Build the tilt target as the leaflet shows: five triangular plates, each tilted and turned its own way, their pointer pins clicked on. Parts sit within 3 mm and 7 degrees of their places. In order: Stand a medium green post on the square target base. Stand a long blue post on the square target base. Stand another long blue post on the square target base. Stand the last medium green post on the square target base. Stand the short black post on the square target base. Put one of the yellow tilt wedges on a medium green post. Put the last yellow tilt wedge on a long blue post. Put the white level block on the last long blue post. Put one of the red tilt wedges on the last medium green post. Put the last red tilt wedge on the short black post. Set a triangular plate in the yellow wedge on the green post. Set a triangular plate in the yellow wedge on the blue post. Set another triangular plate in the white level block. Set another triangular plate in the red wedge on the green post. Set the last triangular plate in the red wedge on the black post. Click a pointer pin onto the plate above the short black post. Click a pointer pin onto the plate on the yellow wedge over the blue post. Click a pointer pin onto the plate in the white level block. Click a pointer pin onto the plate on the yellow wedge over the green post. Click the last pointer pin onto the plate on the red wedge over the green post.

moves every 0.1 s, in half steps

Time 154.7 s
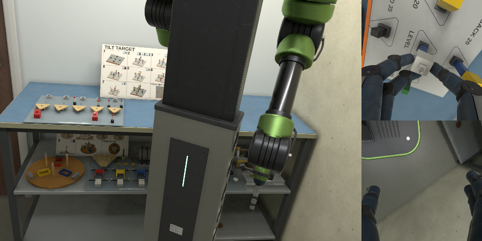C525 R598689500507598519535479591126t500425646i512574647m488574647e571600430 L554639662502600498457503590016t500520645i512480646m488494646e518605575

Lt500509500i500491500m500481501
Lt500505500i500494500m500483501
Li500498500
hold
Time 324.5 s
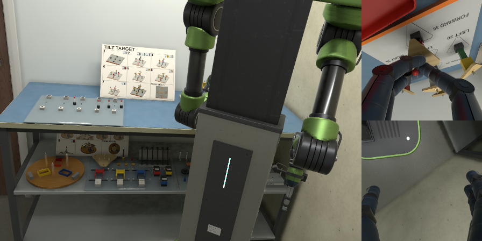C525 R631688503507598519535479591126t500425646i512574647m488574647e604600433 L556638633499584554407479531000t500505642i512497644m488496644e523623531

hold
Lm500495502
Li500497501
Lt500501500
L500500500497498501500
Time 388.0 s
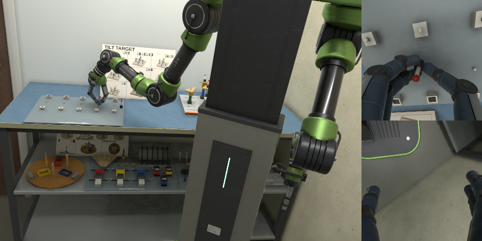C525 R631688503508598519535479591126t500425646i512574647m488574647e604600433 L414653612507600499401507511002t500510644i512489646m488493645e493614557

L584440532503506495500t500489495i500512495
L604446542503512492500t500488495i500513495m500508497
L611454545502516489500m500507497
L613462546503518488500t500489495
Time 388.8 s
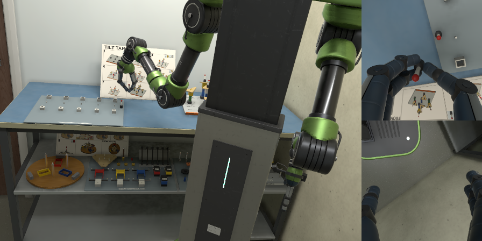C525 R631688503508598519535479591126t500425646i512574647m488574647e604600433 L450639628517599501405516528001t500510644i512489646m488493645e503617559

L616476548504518486500
L616478548504518486500
L616480548502518485500
L616480548502518485500t500491496i500511495m500505497
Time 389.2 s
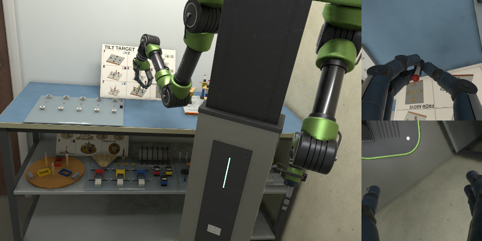C525 R631688503508598519535479591126t500425646i512574647m488574647e604600433 L468635636524597501410522537002t500510644i512489646m488493646e508617562

L615482547504518486500i500510496
L616482548504518486500t500492497m500505498
L617484546504518486500
L617484546504518486500t500491496i500511495m500505498
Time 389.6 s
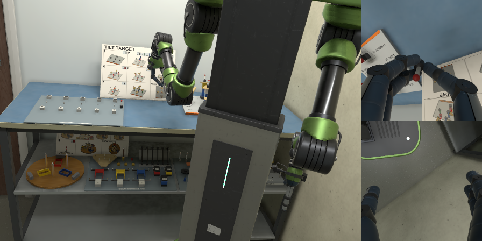C525 R631688503507598519535479591126t500425646i512574647m488574647e604600433 L491632646532595499417529549002t500510644i512489646m488493645e512616566

L616484548504518486500
L616486548504518486500
L615488547504518486500
L608490543505514489500
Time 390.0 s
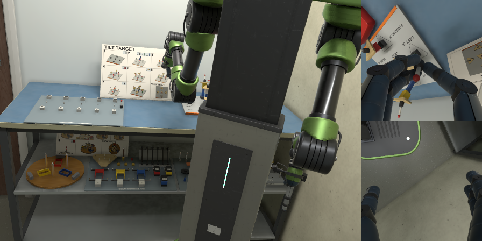C525 R631688503507598519535479591126t500425646i512574647m488574647e604600433 L511630655540592497426534558002t500510644i512489646m488493645e516614572

L598494536503510492500
L579500529
L559506519
L532506509501502498500
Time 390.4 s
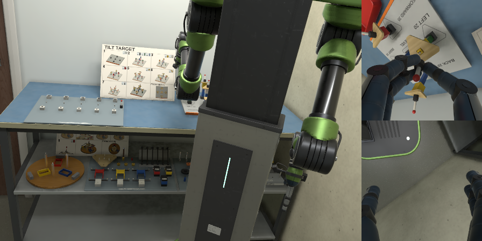C525 R631688503507598519535479591126t500425646i512574647m488574647e604600433 L526630661542591496430535562002t500510644i512489646m488493645e520612576

hold
L503498499
hold
hold
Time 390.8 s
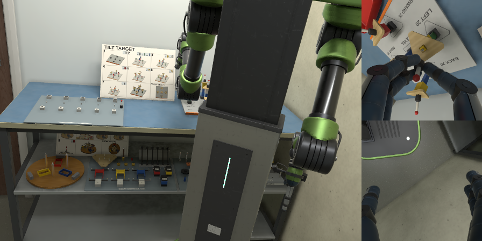C525 R631688503507598519535479591126t500425646i512574647m488574647e604600433 L528630661543590496430536562002t500510644i512489646m488493645e521612576

hold
L499498497
hold
L498498496
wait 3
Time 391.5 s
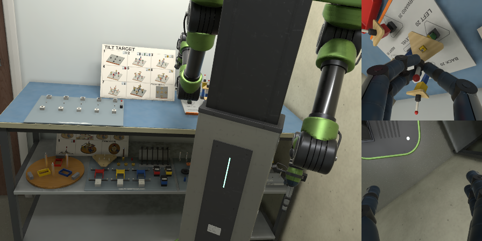C525 R631688503507598519535479591126t500425646i512574647m488574647e604600433 L528630661543590496430536562002t500510644i512489646m488493645e521612576

L496506488
L493514481501498503500
L492520479
L495518485500498504500
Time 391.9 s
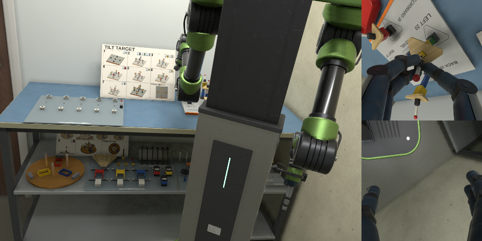C525 R631688503507598519535479591126t500425646i512574647m488574647e604600433 L527632659542591497430535562002t500510644i512489646m488493645e521614573

L498514492
L502508497
hold
hold
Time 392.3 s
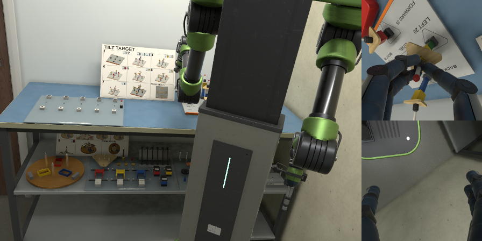C525 R631688503507598519535479591126t500425646i512574647m488574647e604600433 L527634658541591497429534561002t500510644i512489646m488493645e521614572

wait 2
L502502497
L504506498
L504508498
L503504499502500501500
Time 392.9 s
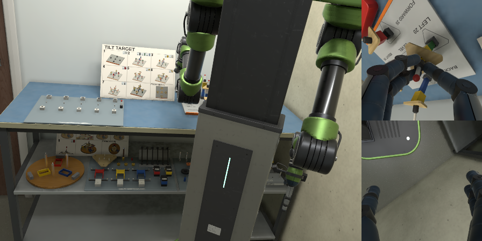C525 R631688503507598519535479591126t500425646i512574647m488574647e604600433 L527635658541591497429534561002t500510644i512489646m488493645e521615571

L506500499501500506500
L508498498499500509500
L510500499498500511500
L510502499498500511500
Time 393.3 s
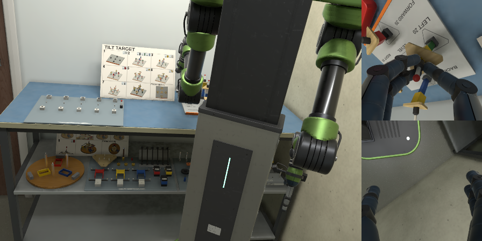C525 R631688503507598519535479591126t500425646i512574647m488574647e604600433 L528635658537593496428531561002t500510644i512489646m488493645e523614572

L508504498499496509500
L508508498498492506500
L507512497496486502500
L507514497494482501500
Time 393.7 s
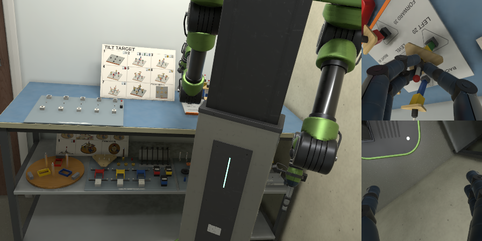C525 R631688503507598519535479591126t500425646i512574647m488574647e604600433 L529636659533594497424529558001t500510644i512490646m488494645e524614572

L507516497493480500500t500490496i500512495
L508518498492478502500i500513494
L507520497493478500500t500489495m500505498
L507520497493478500500
